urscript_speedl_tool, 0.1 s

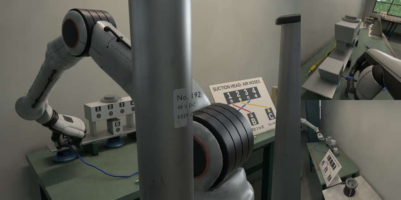R -352 407 1030, -22 91 36, 84 -1 54, 0, tips 24 51 155, 26 79 157, 9 64 89, -14 62 79, -31 60 72. Base. Camera 490, -1 21 98, 100 4 0

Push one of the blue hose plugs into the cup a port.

speedl(in_tool([0.002, -0.010, -0.006, 0.00, 0.00, 0.00]), a=5)
rq_move(255)
set_thumb([-0.001, -0.020, 0.012])
set_index([-0.002, 0.019, 0.012])
set_middle([0.000, 0.000, 0.000])
set_ring([0.000, 0.000, 0.000])
set_little([0.000, 0.000, 0.000])
set_base([0.000, 0.000, 0.00])
